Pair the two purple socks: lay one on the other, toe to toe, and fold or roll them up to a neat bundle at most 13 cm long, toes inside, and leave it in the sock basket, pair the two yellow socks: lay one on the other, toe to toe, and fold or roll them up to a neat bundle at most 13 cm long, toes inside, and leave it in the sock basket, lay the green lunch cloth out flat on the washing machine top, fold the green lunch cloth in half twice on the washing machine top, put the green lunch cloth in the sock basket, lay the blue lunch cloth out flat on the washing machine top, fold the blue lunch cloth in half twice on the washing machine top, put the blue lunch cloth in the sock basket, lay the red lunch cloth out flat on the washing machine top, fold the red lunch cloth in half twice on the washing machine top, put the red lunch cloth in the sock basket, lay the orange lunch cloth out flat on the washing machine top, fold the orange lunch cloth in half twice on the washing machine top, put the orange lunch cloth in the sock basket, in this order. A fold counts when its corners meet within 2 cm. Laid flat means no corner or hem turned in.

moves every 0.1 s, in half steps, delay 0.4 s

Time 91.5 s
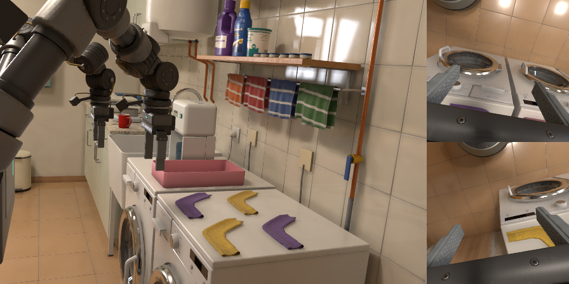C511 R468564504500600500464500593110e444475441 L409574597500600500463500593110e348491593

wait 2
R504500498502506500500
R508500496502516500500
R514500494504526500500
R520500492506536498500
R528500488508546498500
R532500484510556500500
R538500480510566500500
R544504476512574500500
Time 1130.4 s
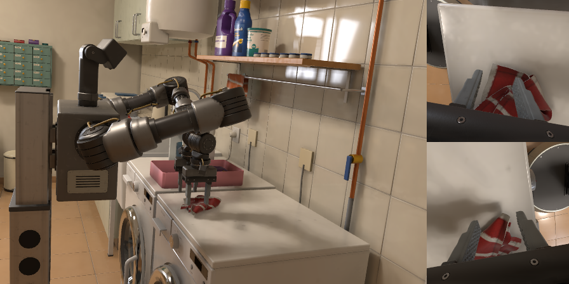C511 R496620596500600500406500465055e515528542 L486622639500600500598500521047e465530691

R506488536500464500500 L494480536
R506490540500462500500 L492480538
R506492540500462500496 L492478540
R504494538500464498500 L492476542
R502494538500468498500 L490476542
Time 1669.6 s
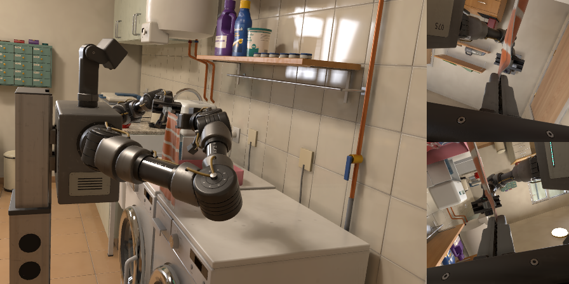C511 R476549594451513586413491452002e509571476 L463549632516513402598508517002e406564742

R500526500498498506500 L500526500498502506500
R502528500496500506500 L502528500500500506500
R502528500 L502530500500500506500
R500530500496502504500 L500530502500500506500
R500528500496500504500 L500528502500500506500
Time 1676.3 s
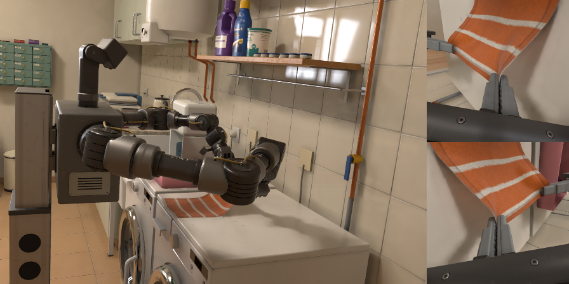C511 R541613617481567572466427559002e524573514 L528613655531567432488573567002e446566721

R524528508486506502500 L522530510510494510500
R524530508486506502500 L522532510510494510500
R524528506486506502500 L522528510508494510500
R522524506488506502500 L520524510508494510500
R520520504490506502500 L518520508506494508500
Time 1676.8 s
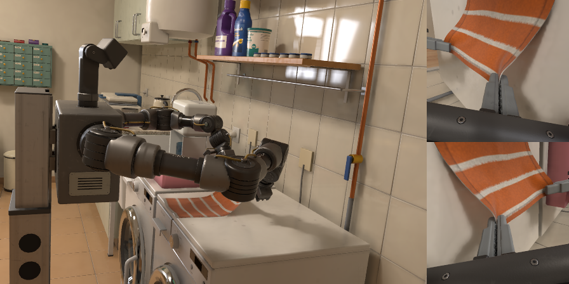C511 R545618619482572567470431566002e525572521 L532618657528572437482569570002e452565715

R516518502490504500500 L516518508506494506500
R514514502492504500500 L514514508506494506500
R514512502492506502500 L512512508506494506500
R514512502494506502500 L510512506504496506500
R514510502494504500500 L510510506504496504500
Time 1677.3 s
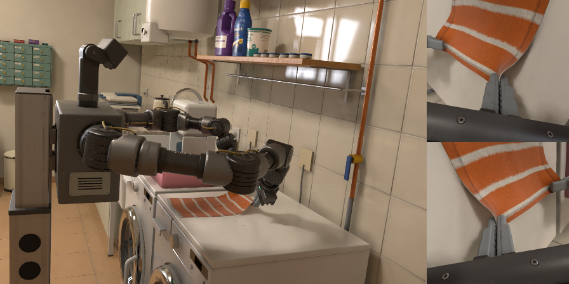C511 R551624620483577561474436573002e525571529 L537624659525577442474563573002e457564709

R512508500 L510508508
R510506500496502500500 L508506508504498502500
R508504500496502500500 L506504506
R508504498 L506502506
R508502498498500498500 L504504506
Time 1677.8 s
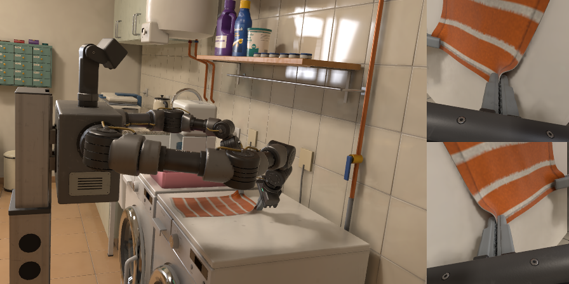C511 R554628622484580557478440577002e525569536 L540628660524581446468559574002e462563703

R506502498498500498500 L504502506
R504500498 L502502504502500502500
hold
hold
L498500504502498500500
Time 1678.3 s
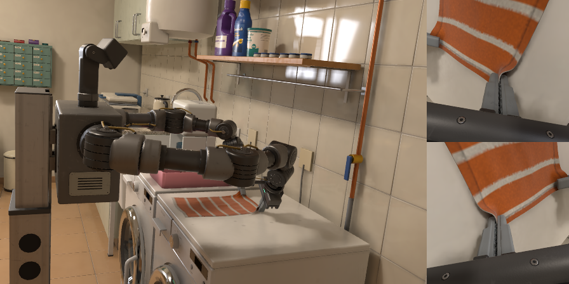C511 R556629622484581556478442578002e525569538 L542629661523581446468558574002e463563700

hold
hold
R502500496498500500510 L498500504500500500510
R502500496498500500505 L498500504500500500505
R502498496498502500506 L498498504502500500506
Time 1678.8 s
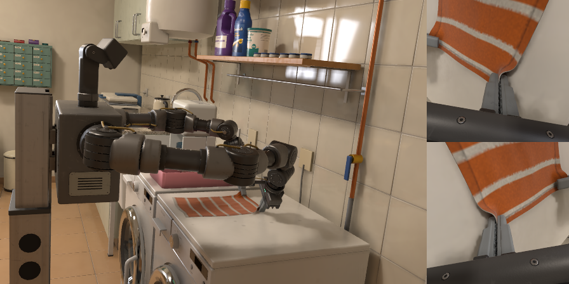C511 R556629622484581556478442578002e525569539 L543629661523582447467558575002e464563699

L498498506
R500496498500500500506
R500498498 L498498504500500500504
R502498496500500498503 L498498504500500500507
R502498494 L498496506
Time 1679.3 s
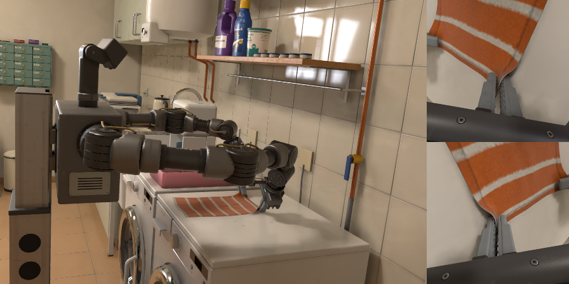C511 R557629622484582555478443579004e525568539 L542629661523582448467557575006e464563700

R502498494498500500503 L498498506502500500503
R502498492 L498498508502500502500
R502498490496500500503 L496498508502500502503
R504498488496500498500 L496498508504500502500
R504498490496500498503 L496498508504500502503
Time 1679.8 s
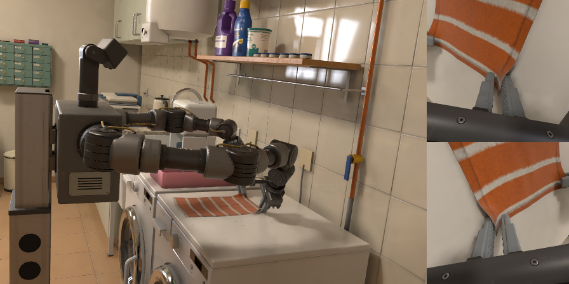C511 R557629621485582555478443579015e525568538 L542629663523582448467557575016e463562700

R502498494496500498500 L498498508504500502500
R502496494496500498500e502484500 L498498506504500502500
R502494496494500498500e502482506 L498494504506500502500
R502492494492500498504 L498492504508500502504
R500492494490500498500 L498490504508500504500
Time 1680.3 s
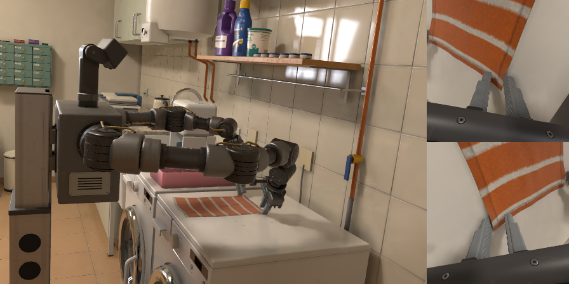C511 R558628619485584553477445581021e525567538 L541628664522584450467555577022e463561700

R502484496490500498500 L498486506510500504500
R500482498490500498500 L498482502510500504500
R498478500488500496504e496464520 L498478500510500504504
R498472502488500496500e494456522 L500470498512500506500
R496466502488500496500e492452524 L498466496512500506500
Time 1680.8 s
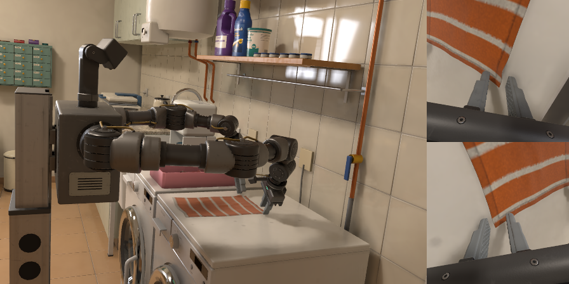C511 R558626617487587547476451584025e525562541 L541627666519587455465549580026e465557697

R496462504488500496500e490450526 L500460492512500506500
R494460504488500496504e488450530 L498462492512500506503
R494462506488500498500e486456530 L500464492510500504500
R496468504490500498500e486460528 L500468494508500504500
R498476504492500498500e488470522 L500476496506500502500e502472478
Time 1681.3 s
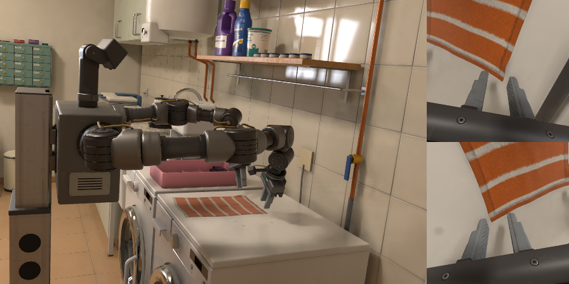C511 R558620617490592538475460588029e523551546 L541620666516592464463540584030e467550690

R498484502 L500482496506500502500e500476486
R498492502 Le500486492
L500496498500500500503
hold
hold
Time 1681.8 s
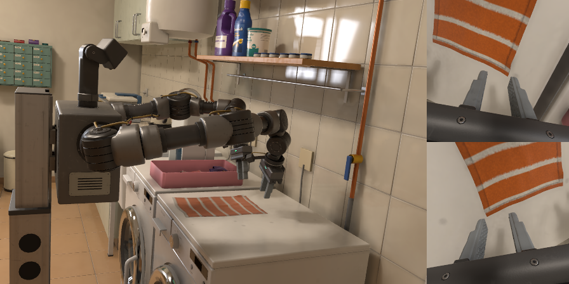C511 R557612618492595531475468591033e521543552 L541612664513595470462532587033e469544684

hold
L500500500
hold
hold
R500500500500498500503 L500500500500502500500
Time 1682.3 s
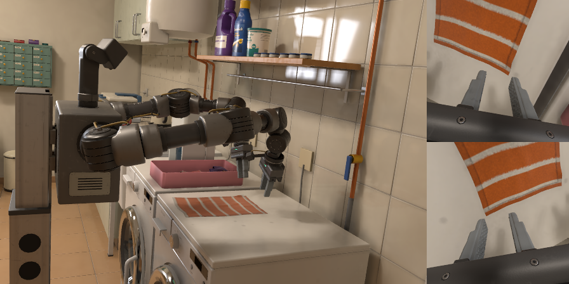C511 R557611619492595530475469592033e520542552 L541611664513595471462531587036e469542684

R500500500498496498500 L500500500502504500500
R498500500498492498500 L500502498502508500500
R498500500500488498500 L500502500502512498500
R500502500500484498500 L500502500502516498500
R500504502498480496500 L500502500504518498503
R498504502498478496500 L500504498504522496500
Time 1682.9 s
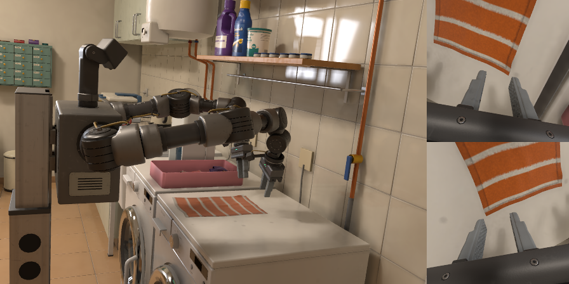C511 R557611619492595530473469591036e520542553 L541611664512595471463531588036e469542683

R498504502498476496500 L500504498504524496500
R500504502496472494500e488488524 L500504498504528496500
R500506502496468494503 L502504498506530496500
R500506500496466494500 L502506498506532496500
R498506502498466494500 L502504498506534496500
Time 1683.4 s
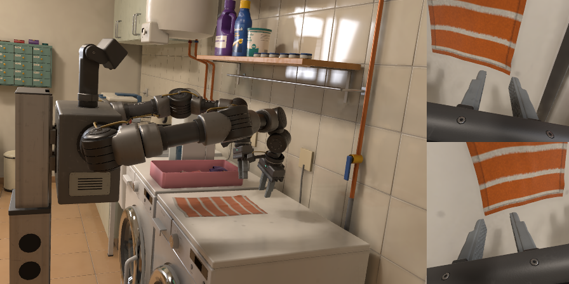C511 R557612619490596527458471586036e519541557 L541612664510596472479529593039e470542679

R500506502496464492500 L502506496506536494500
R500506502496462492500 L502508498506538494500
R498508504496462494500 L500508498506538494500
R500508502496462494500 L502508500506538496503
R500508502496460492500 L502508498506540494500
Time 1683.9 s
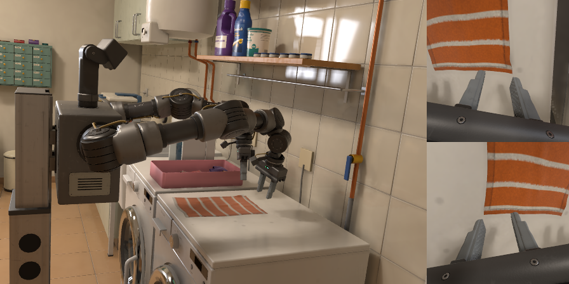C511 R557614619488597521434476571039e515539565 L541614663506597475507525597039e472541673

R500508502496460492500 L502508496506540494500
R500510500496460492500 L502508498506540494500
R500510502496460492503 L502508500508540494500
R500508502496462494500 L504508500508538494500
R500508502498462494500 L504508498506536496500
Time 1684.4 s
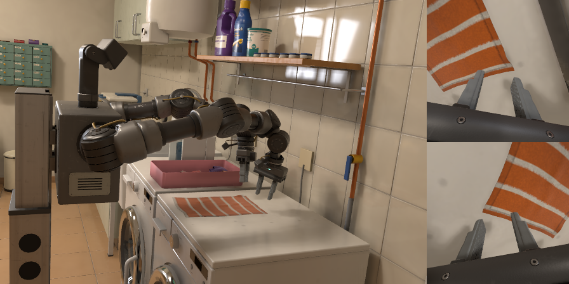C511 R557616620488598513412483545039e512539572 L542616663502598478540519590042e473541669

R502508502498462494500 L502508498506536496500
R502510500496464492500 L502510498506536494500
R500510502496466494500 L502508498506534494500
R500508504498468494500e494506512 L502508500504532496503e504508488
R502508502498472494500e496512512 L502508500504528496500e506514486
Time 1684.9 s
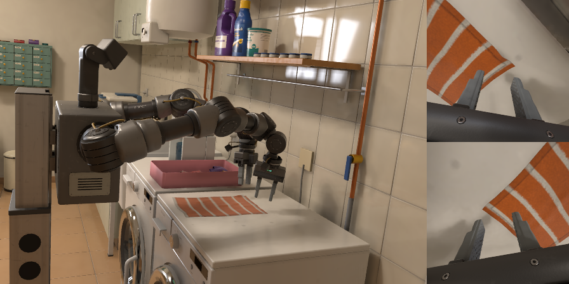C511 R557618620490599507401490512042e510539576 L543618663500599483569512572042e474542666

R502510502498474494503e496512512 L502510498504526496500e506516488
R500510502498476496500e496508510 L502510498504524496500
R500508502498478496500e496510510 L502510498504522498500
R500508500498482496500 L502508500504516498500
R500508500498486498500 L500508500502514498500e502508496
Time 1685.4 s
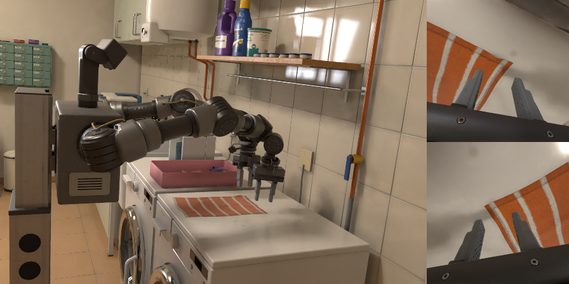C511 R557620621494600502401494486042e509540578 L543620662500599487585507552045e474543664

R500508500498490498500 L500508500502510498500
R500508502500494498500 L500508500
R500508500 L500508500500502500500
R500508498 L500508500
R500510498 L500510498
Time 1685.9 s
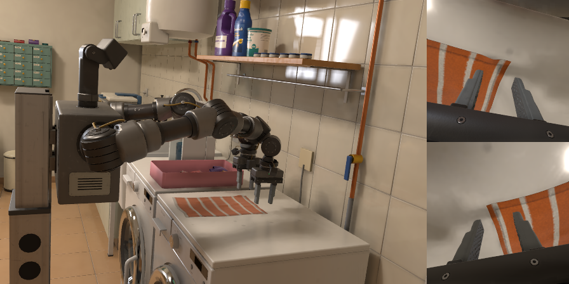C511 R557623621497600499405497468045e508542581 L544623662500600490594503535045e475545662

R500512500 L500512500
R500512500 L500512500
R500512500e500518506 L500512500
R500510500e500518506 L500510500
R500510500e500518506 L500510500
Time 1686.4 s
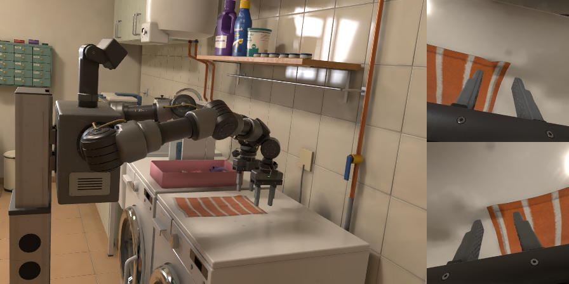C511 R557625621498600499406498466045e508543580 L544625662500600491594503534045e475546662

R500508500e500512504 L500508500
R498508500e500508502 L498508500
R500504500e500502500
R500504500 L500504500
L500502500
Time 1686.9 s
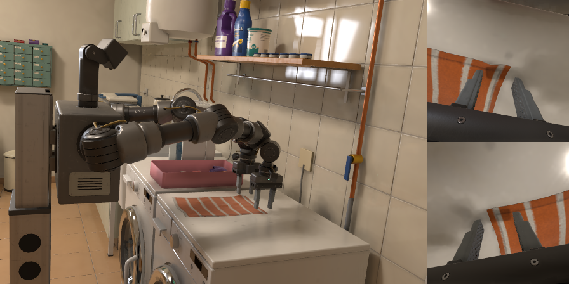C511 R558628621498600499406498467045e509547581 L544628662500600490594503534045e475548662

hold
hold
R498500500 L500500500
R500504500 L500504500
R500506500 L498508500
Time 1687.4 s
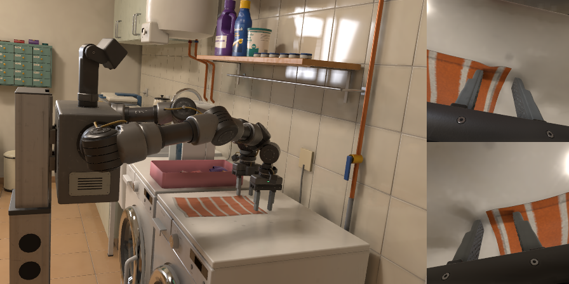C511 R558629621498600499406498467045e509548581 L544629662500600490594503534045e476549662

R500510500 L498510500
R500508500 L498508500
R500506500
L500502500
R498502500500500500496 L500502500500500500497
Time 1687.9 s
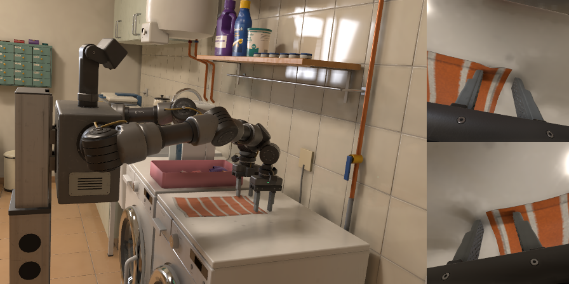C511 R558630621498600499406498466045e509548581 L544630662500600491594503534045e476550663

R498502498 L498502498
R496502498500500502491 L496502498500500500492
R496502498 L494502498
R496502498500500500494 L496502498500500500494
R494502498498500500500 L496502498
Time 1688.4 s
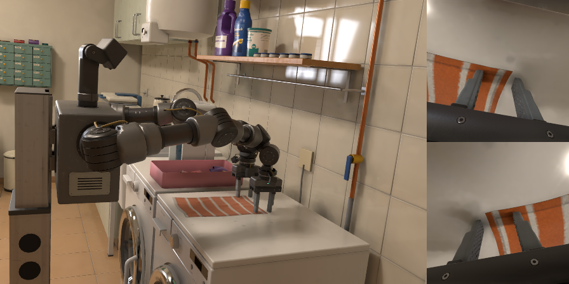C511 R557631621498600499406498467042e509549581 L543631662500600491594503534042e476550663

R494502498498500502496 L496502498500500502496
R494502500 L494502498
R496502498500500502495 L494502498500500502495
R494502498 L494502498
R494502498500500502496 L496502498498500502495
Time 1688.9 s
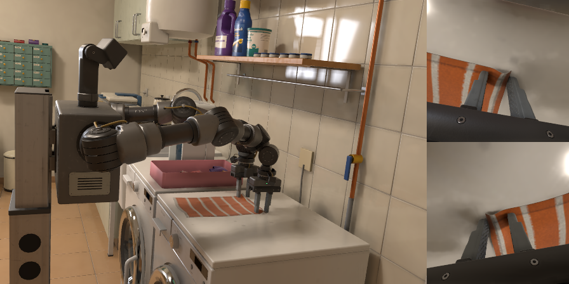C511 R556631621497600498406496467026e509548580 L542631661500600491594503534027e475549664

R494502498 L496502498
R496502498500500502495 L496502498498500502496
R494502498498500502500 L494502496
R496502498498500504497 L494502496500500504497
R494502498 L494502498
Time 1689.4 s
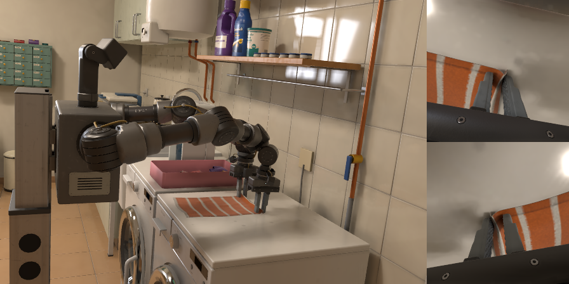C511 R555631620495600498406495467017e510547579 L541631661498599490594505534017e475548664

R496502500500500504497 L496502498500500502497
R494502498 L494502498
R494502500 L494502498
R494502498 L494502498
R494504498 L496502498
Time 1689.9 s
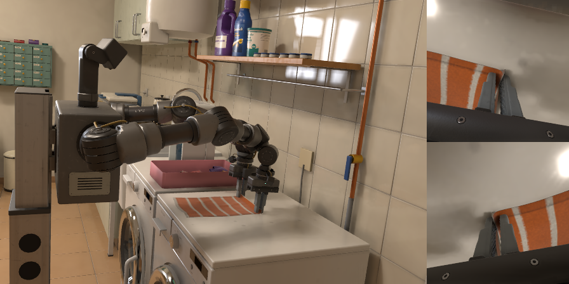C511 R553631620493600498406492467003e510548580 L539631660496599490594507534004e475548664

hold
hold
hold
hold
hold
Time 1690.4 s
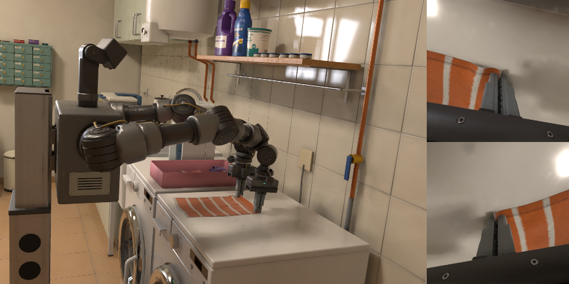C511 R552631619492600498406492467003e510547579 L538631660496599490594507534004e475546665

R500500500 L500500500
R500494500500500498500 L500494500500500498500e500502508
R498488500500500496500 L498488500500500496500
R498480500502500494500 L496480500500500496500
R496476498502500494500 L496474500502500496500
R494476498502500496500 L496474498502500496500
R492476498502500496500 L492476496
R490476498 L490476496500500498500
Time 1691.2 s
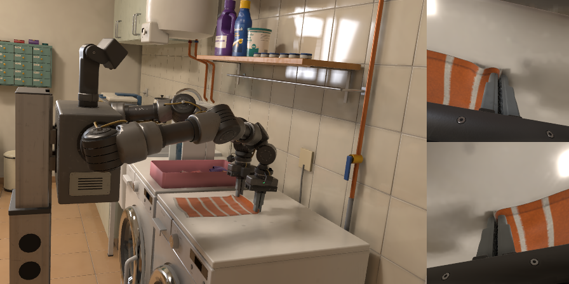C511 R552629619495600498406494467003e511544577 L538629660498599490594505534003e474545667

R484472494502500498500 L484474496502500498500
R478470492 L480472494
R474472490500500498500 L476472492
R474474490500500498500 L474472490502500498500
R474476492 L472476490
